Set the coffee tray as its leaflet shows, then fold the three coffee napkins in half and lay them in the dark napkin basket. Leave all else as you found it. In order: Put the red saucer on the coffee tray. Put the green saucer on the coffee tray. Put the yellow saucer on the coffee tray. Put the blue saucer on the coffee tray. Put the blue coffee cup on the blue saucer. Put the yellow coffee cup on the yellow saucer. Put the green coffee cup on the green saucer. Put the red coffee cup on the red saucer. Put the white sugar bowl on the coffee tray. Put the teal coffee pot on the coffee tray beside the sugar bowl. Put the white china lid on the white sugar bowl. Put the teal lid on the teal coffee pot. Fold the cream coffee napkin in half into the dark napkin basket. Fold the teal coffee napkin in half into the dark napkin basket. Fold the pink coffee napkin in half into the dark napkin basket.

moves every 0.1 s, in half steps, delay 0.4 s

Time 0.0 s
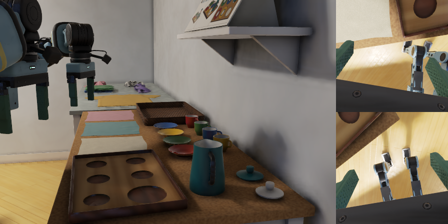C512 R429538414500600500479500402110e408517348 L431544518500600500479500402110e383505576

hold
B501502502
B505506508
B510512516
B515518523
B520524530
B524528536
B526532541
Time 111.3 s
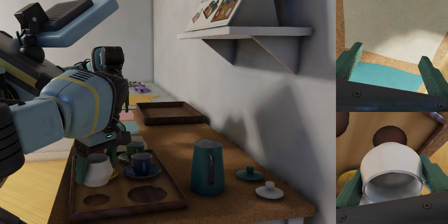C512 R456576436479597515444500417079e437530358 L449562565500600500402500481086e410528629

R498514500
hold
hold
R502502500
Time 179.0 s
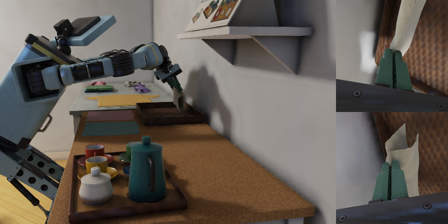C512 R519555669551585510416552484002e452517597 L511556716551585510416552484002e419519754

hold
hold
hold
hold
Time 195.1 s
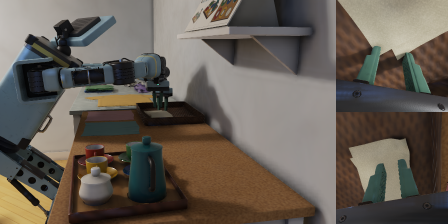C512 R488574662500600500402500481019e454525594 L493590722500600500411500546032e421534751

L494508503
L494508503500500500496
L494508503
L494508503
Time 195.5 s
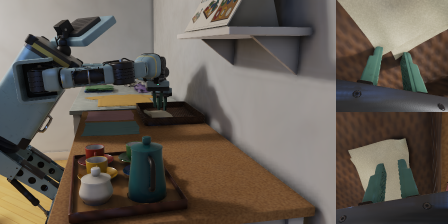C512 R488574662500600500402500481019e454525594 L492590722500600500411500546025e421534752

hold
hold
hold
L498498500
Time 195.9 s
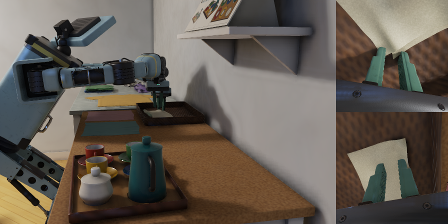C512 R488574662500600500402500481019e454525594 L491590723500600499411501546021e420534753

L498488500500498502505
L500476498500496500500
L497470494500492500500
L494472491500484500500
L493474487500478500505
L493476485500474500500
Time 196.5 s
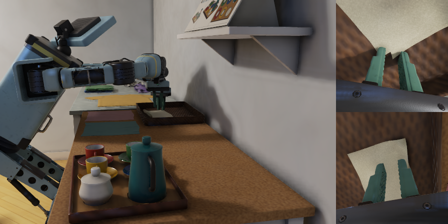C512 R488575663500600500402500481019e454525594 L491589723500600500411500545026e420533754

L493476483500472500505
L492474481500472500500
L492474481500472500503e501478496
L493478483500474500500e503480495
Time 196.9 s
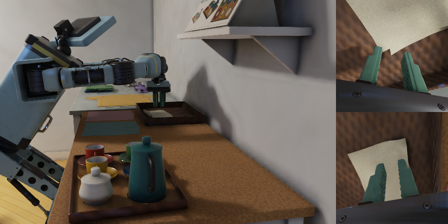C512 R488574662500600500402500481019e454525594 L490583720500600500406500533031e420530754

L493482485500478500500
L496488489500484502500
L498488492500490500500
L499496496500496500500
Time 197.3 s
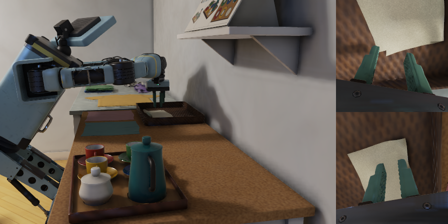C512 R488574662500600500402500481019e454525594 L488577717500600500401500512039e420526753

L500498500500498500504
L500500500
L500500500500500500497
hold
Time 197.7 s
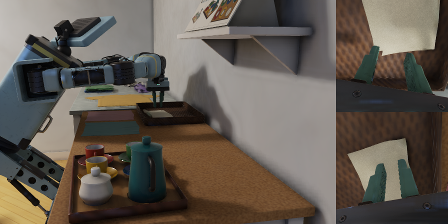C512 R488574662500600500402500481019e454525594 L487575714500600500400500502039e420526753

hold
R492500489500500500505 L490500488
R481500477 L478500472500498500500
R470500459 L462500452500496500500
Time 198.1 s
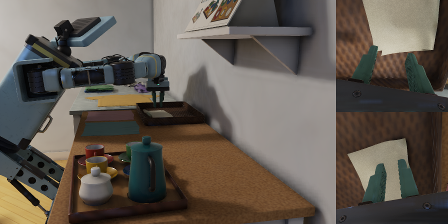C512 R488574662500600500402500481019e454525594 L487574714500600500400500501040e420525753

R461500446500502500503e495492430 L452502440500494500500
R455498435 L444500433500492500500
R450498430500502502503 L442498430500492500500
R448502429 L441500428498492502500
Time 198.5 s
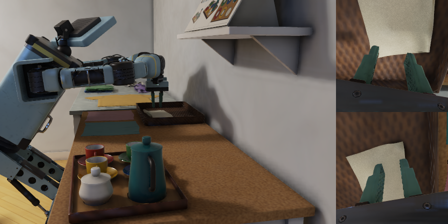C512 R486574659500600500402500481024e454526587 L484574710500600500400500500040e420526753

R450500430498500500504 L443500427498492502500
R448500431498500500500 L444500429500494502500e510490478
R448500431500502502503 L442498434500494500500
R450500430500502502500 L444498431500492500500
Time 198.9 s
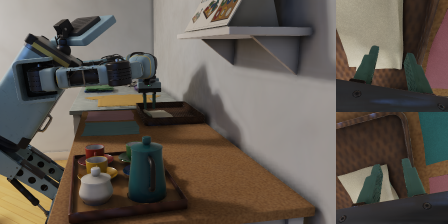C512 R476574645500600501402500482030e451525569 L472574696501600500400501495040e420525752

R450502430 L446502429500492500500
R448506433 L446506429500494502500
R447510437 L446508431498496502500
R450514440e458506443 L447514435498496500500
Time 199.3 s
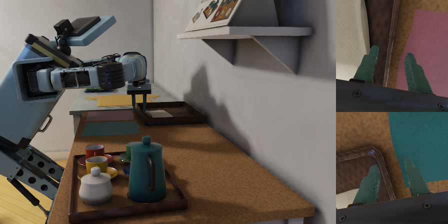C512 R464574630500600500401500483037e445526553 L460574680501600500401501489040e423524747

R453518444500502500505e457504443 L448518441e511500461
R453520448e456510449 L446524443
R456524449e454514454 L447526445
R458528453498500502497e455512456 L449526447
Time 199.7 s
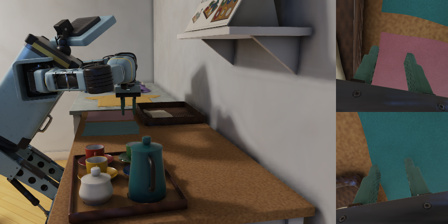C512 R453576616500600500401500483037e436527539 L448575665500600500401500485040e426525738

R462532458 L456524451
R475536474 L471532467
R490534490 L486536482
R498530498 L497534494
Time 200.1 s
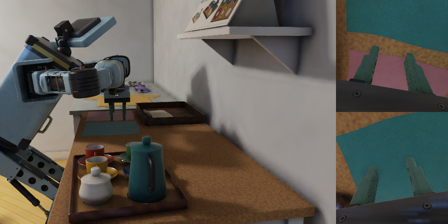C512 R443581604501600500401501484040e426530528 L436581653500600500401500484040e429526729

R500524500 L500528500
R500518500 L500518500
R500512500 L500512500
R502510500 L500512500
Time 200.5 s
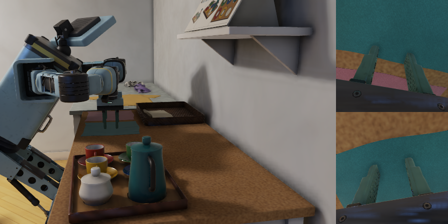C512 R439588600500600500401500484039e422533525 L431588647500600500401500484040e430530724

R502510500 L500510500
hold
L502508500
hold
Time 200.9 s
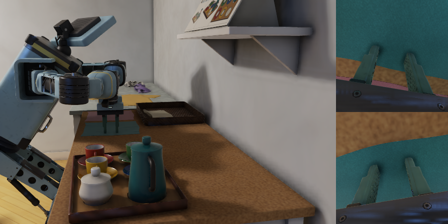C512 R439592600500600500401500484039e422534525 L431591647500600500401500484040e430532724

hold
R502510500500500500494 L500508500500500500494
hold
hold
hold
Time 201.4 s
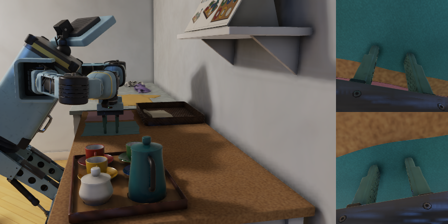C512 R439592600500600500401500484039e422534525 L431591647500600500401500484040e430532724

R502510500500500500494 L502508500500500500494
hold
hold
hold
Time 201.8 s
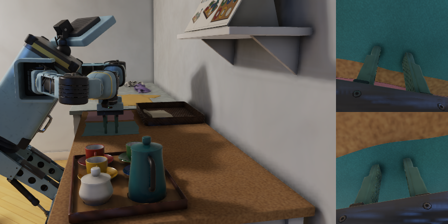C512 R439592600500600500401500484034e422534525 L431591647500600500401500484035e430532724

R502510500500500500493 L502508502500500500493
hold
hold
hold
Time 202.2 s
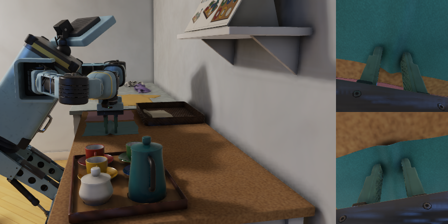C512 R439592600500600500401500484029e422534525 L431591646500600500401500484029e430532724

R502510500500500500494 L502508500500500500494
hold
hold
hold
hold
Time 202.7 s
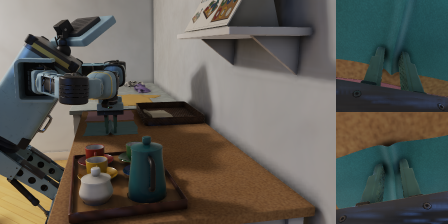C512 R439592600500600500401500484018e422534525 L431591646500600500401500484018e430532724

hold
R502510500500500500494 L502508502500500500495
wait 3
R502510498500500500496 L502508500500500500496
R502510498500500500504
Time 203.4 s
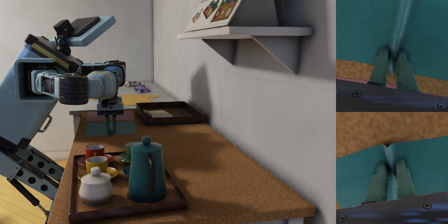C512 R439592600500600500401500484013e422534525 L431591646500600500401500484014e430532724

R502510498500500500508
R502510500500500500514
R502510500500500500497 L502508502500500500497
hold
L502508500500500500503
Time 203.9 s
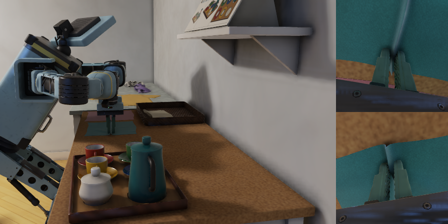C512 R439592600500600500401500483008e422534524 L431591646500600500401500484010e430532724

hold
L502508500500500500495
hold
L502508502
